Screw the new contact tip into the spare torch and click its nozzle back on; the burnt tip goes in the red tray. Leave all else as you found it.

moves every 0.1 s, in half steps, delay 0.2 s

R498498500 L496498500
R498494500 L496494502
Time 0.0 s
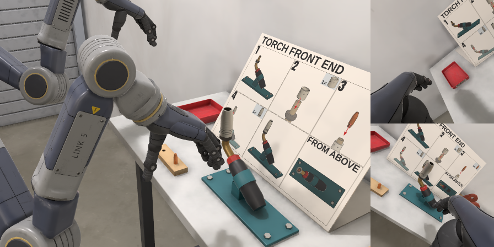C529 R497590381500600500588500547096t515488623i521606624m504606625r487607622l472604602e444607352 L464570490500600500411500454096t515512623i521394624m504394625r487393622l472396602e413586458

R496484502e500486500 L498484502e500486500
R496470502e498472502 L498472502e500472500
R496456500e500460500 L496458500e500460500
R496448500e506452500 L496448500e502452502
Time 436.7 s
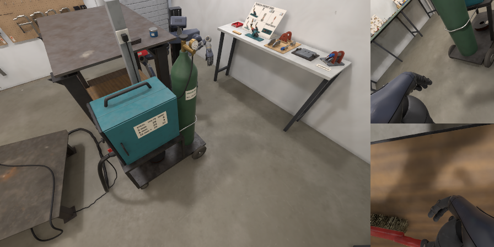C552 R358828661405525519525597496044t515517624i524576625m506576626r490540566l478539560e363757708 L559741662500600500485500599096t515512623i521394624m504394625r487393622l472396602e497731682

R489500493502528502500
R491500491502528500500
R493500489500528502500
R497500488500528502500
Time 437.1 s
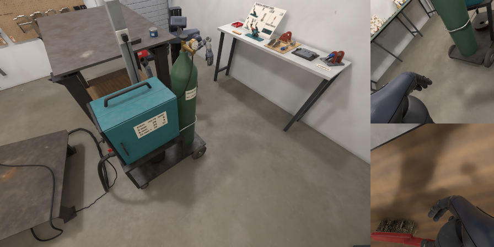C552 R354828661411523540522597492044t515517624i524576625m506576626r490540566l478539560e365760704 L559741662500600500485500599096t515512623i521394624m504394625r487393622l472396602e497731682

R502500484500528502500
R504500480500528502500
R508502479500528502500
R511502477500528502500
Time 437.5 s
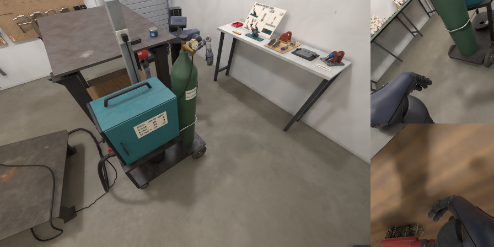C552 R354828659420523556520597488044t515517624i524576625m506576626r490540566l478539560e368762697 L559741662500600500485500599096t515512623i521394624m504394625r487393622l472396602e497731682

R511504477500526502500
R511502477500526502500
R513502475500526500500
R513502473500524500500
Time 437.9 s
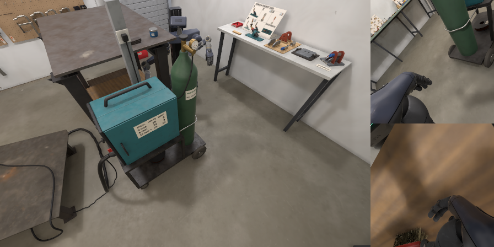C552 R356829654436521573515598485044t515517624i524576625m506576626r490540566l478539560e372765688 L559741662500600500485500599096t515512623i521394624m504394625r487393622l472396602e497731682

R505502472500514502500
R495502473
R491502475498500500500
R492500479
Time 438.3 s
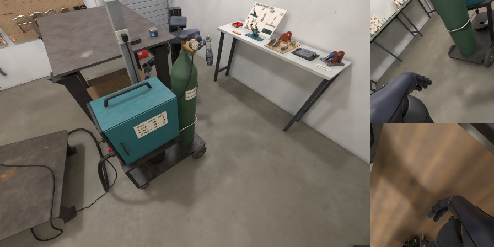C552 R359830649448521583512598483044t515517624i524576625m506576626r490540566l478539560e377765679 L559741662500600500485500599096t515512623i521394624m504394625r487393622l472396602e497731682

R495498487
hold
hold
hold
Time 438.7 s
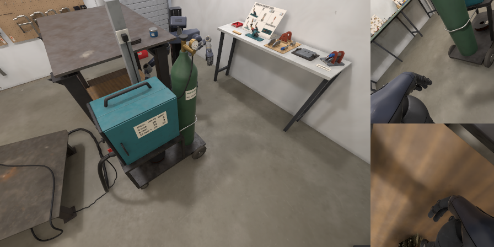C552 R357831644449521583511598482044t515517624i524576625m506576626r490540566l478539560e380764674 L559741662500600500485500599096t515512623i521394624m504394625r487393622l472396602e497731682

B501496500
B505484500
B509469500
B511460500
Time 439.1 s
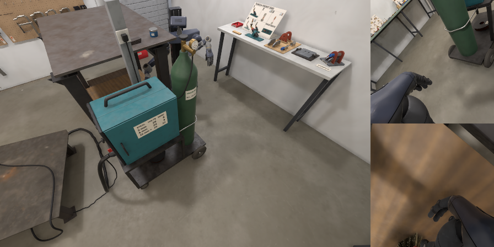C552 R356830643449521583511598482044t515517624i524576625m506576626r490540566l478539560e380764674 L559741662500600500485500599096t515512623i521394624m504394625r487393622l472396602e496731682

B511460500
B509470500
B504486500
hold
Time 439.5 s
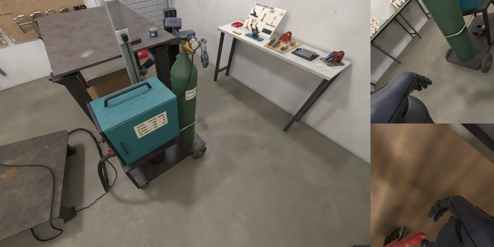C552 R343831634449521583512598482044t515517624i524576625m506576626r490540566l478539560e366764665 L545741653500600500485500599096t515512623i521394624m504394625r487393622l472396602e483731673

hold
hold
hold
hold
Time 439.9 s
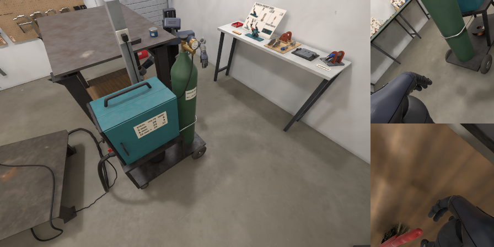C552 R341830633449521583511598482044t515517624i524576625m506576626r490540566l478539560e363764663 L543741652500600500485500599096t515512623i521394624m504394625r487393622l472396602e481730671

hold
hold
R495500507500502500500t500501500m500499499
R490504515502504500500t500506500i500498500m500497499r500500499l501500499
R488504521502506502500t500503500i500497500m500497500
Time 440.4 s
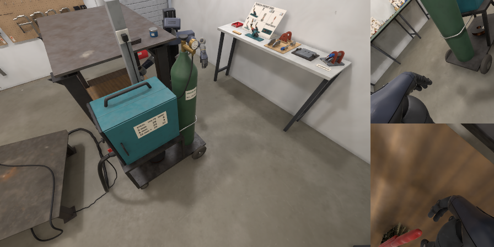C552 R340831633449521583511598482044t515517624i524576625m506576625r490540566l478539560e363764663 L543741651500600500485500599096t515512623i521394624m504394625r487393622l472396602e480731671

R487504523502506502500t500503500i500498500m500499500
R487504527502508502500t500508499i500496500m500496500r500501498l500500498
R487502529502508500500t500501500i500499500m500499500r500500501l500500501
R487500529502508500500t500498500m500500501r500500501l500500501
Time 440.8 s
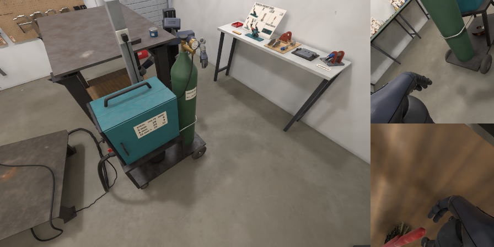C552 R338832637452519586510598483038t515521624i524574625m506574625r490540566l479539559e362765665 L543741651500600500485500599096t515512623i521394624m504394625r487393622l472396602e480731671

R487502527502508502500t500495501
R487502527m500501500
R487500529
R489500527
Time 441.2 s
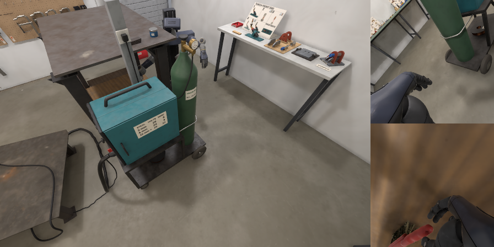C552 R335833643457517589508598484037t515521624i524573625m506573626r490540566l479539560e361766669 L543741651500600500485500599096t515512623i521394624m504394625r487393622l472396602e480731671

R489500525
R492500521
R494500517
R497498510
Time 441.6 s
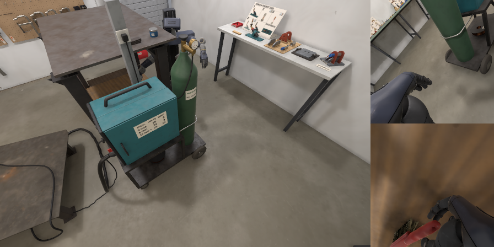C552 R332833648457517589508598484038t515520625i524573625m506573625r490540566l479539560e358767674 L543741651500600500485500599096t515512623i521394624m504394625r487393622l472396602e480731671

hold
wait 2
Rt500506500i500496500m500495500
hold
Rt500506500i500496500m500495500
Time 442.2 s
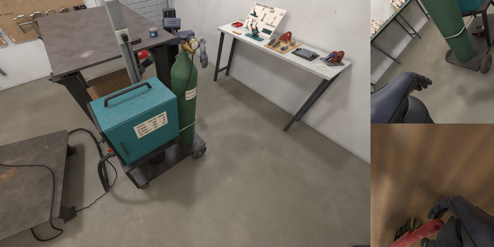C552 R331833650457517589508598484038t515520625i524573625m506573625r490540566l479539560e357767676 L543741651500600500485500599096t515512623i521394624m504394625r487393622l472396602e480731671

Rt500505500i500496500m500495500
Rt500504500i500496500m500495500
Rt500504500i500496500m500495500
Rt500504500i500496500m501500500
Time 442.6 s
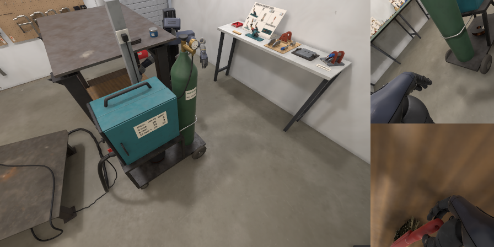C552 R331833650457517589508598484026t515527625i524568625m506567625r490540566l479539560e357767676 L543741651500600500485500599096t515512623i521394624m504394625r487393622l472396602e480731671

R500498502t500504500i500495500m500501500
Rt500504499i500498500m500497499
Rt501513496i499494498m499491497r500500498l500500498
Rt502522491i498489496m499487495r500500497
Rt502525490i498488495l501500497
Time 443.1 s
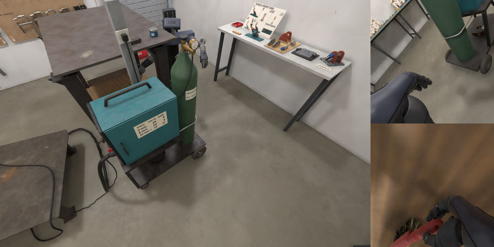C552 R331833650457517589508598484019t515531625i524565626m506565626r490540566l479539560e357767676 L543741651500600500485500599096t515512623i521394624m504394625r487393622l472396602e480731671

Ri498487496m500487495r500500497
Rr500500497l501501497
Rr500500497
Rr500500497l500500498
Rr500500497l500500498
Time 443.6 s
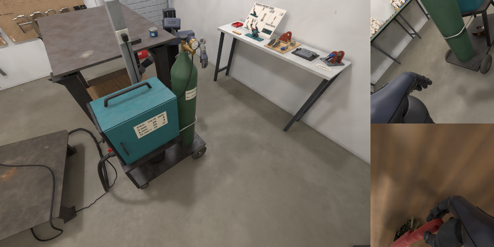C552 R331833650457517589508598484017t515533624i523564625m506564625r490540563l479539557e357767676 L543741651500600500485500599096t515512623i521394624m504394625r487393622l472396602e480731671

hold
Rr500501498l500501498
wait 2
Rr499501499l500501499
hold
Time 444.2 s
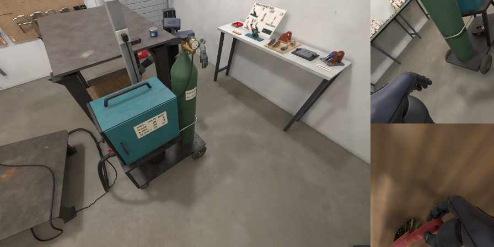C552 R331833650457517589508598484017t515532624i523564625m507564625r490541557l479541552e357767676 L543741651500600500485500599096t515512623i521394624m504394625r487393622l472396602e480731671

hold
R500496500r500501499
R500494500
R500492500
R502490500
hold
R500490500t502522492i498485495m499485494r500501499
hold
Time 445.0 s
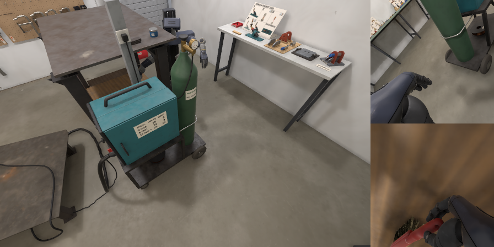C552 R331833650457518589508598484017t515534624i523565626m507565626r490542556l478542551e357767677 L543741651500600500485500599096t515512623i521394624m504394625r487393622l472396602e480731671

hold
R502496500t501516494i499488496m499488495
R502502500t500505498i500496499m500496498
R502502500t500499500i500501500m500501500
Rt500499500i499503500m500503500
Rt500498500i499504500m500504500
